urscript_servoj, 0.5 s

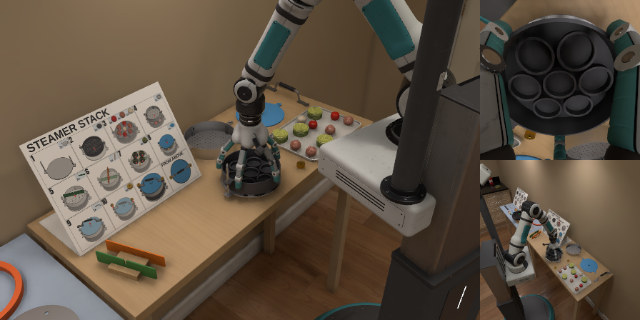R joints -34 29 124 0 26 18, 413 236 932, 0 0 -100, 96 27 0, 158, tips 0 -92 145, 87 -29 145, 54 72 146, -53 72 146, -86 -29 145. Torso joints 774. Base. Camera -522 874 1763, 68 -44 -58, -55 -83 -2
servoj([-0.5856, 0.5147, 2.1659, 0.0016, 0.4590, 0.3117])
rq_move(0)
set_thumb([0.000, -0.092, 0.145])
set_index([0.087, -0.029, 0.145])
set_middle([0.054, 0.072, 0.146])
set_ring([-0.053, 0.072, 0.146])
set_little([-0.086, -0.029, 0.145])
set_torso([0.774])
set_base([0.000, 0.000, 0.0000])

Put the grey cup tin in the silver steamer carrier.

servoj([-0.5873, 0.5197, 2.1644, 0.0019, 0.4548, 0.3133])
set_thumb([0.000, -0.093, 0.145])
set_index([0.088, -0.029, 0.145])
set_middle([0.054, 0.073, 0.146])
set_ring([-0.053, 0.073, 0.146])
set_little([-0.087, -0.029, 0.145])
set_base([0.000, 0.000, 0.0001])
